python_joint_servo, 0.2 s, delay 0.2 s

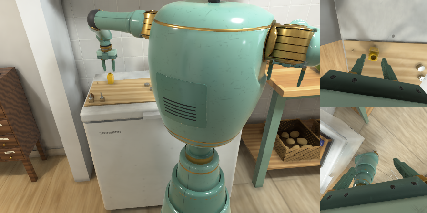R joints 77 54 -79 128 119 -115 112, 354 -210 200, 0 0 -100, 0 -100 0, 110. L joints 72 97 -104 64 129 -70 9, 212 737 101, 0 0 -100, 48 -88 0, 46. Torso joints 417. Base. Camera -722 -341 673, 68 51 -52, 58 -81 -4
right.servo_j([1.339, 0.942, -1.374, 2.242, 2.075, -2.013, 1.946])
right.gripper.move(0.110)
left.servo_j([1.258, 1.696, -1.813, 1.115, 2.259, -1.229, 0.157])
left.gripper.move(0.046)
torso.move(0.417)
base.move(0.000, 0.000, 0.000)

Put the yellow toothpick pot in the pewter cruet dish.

left.servo_j([1.253, 1.688, -1.821, 1.112, 2.264, -1.216, 0.155])
